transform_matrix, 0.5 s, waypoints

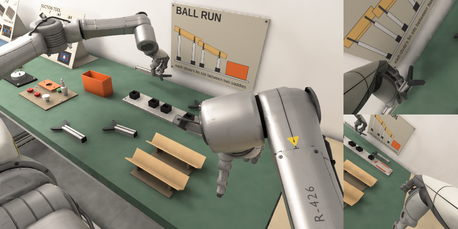R 409 -386 980, 0 0 -100, 100 0 0, 104, tips 9 -10 133, 25 112 135, 7 113 135, -11 113 131. L 820 179 888, 4 37 -93, -99 10 0, 14, tips 16 -35 134, 25 -66 135, 7 -66 135, -11 -44 65. Base. Camera 41 -498 1387, 65 49 -58, 61 -79 1
right matrix: 0.000 1.000 -0.003 0.409 1.000 0.000 0.003 -0.386 0.003 -0.003 -1.000 0.980; gripper: 0.104; thumb: 0.009 -0.010 0.133; index: 0.025 0.112 0.135; middle: 0.007 0.113 0.135; ring: -0.011 0.113 0.131
left matrix: -0.093 -0.995 0.042 0.820 -0.924 0.101 0.368 0.179 -0.370 -0.004 -0.929 0.888; gripper: 0.014; thumb: 0.016 -0.035 0.134; index: 0.025 -0.066 0.135; middle: 0.007 -0.066 0.135; ring: -0.011 -0.044 0.065
base: 0.000 0.000 0.000

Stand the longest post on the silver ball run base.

left matrix: -0.093 -0.995 0.040 0.806 -0.923 0.101 0.370 0.170 -0.373 -0.002 -0.928 0.940; gripper: 0.000; thumb: 0.020 -0.071 0.117; index: 0.023 -0.047 0.127; middle: 0.006 -0.048 0.126; ring: -0.011 -0.046 0.060
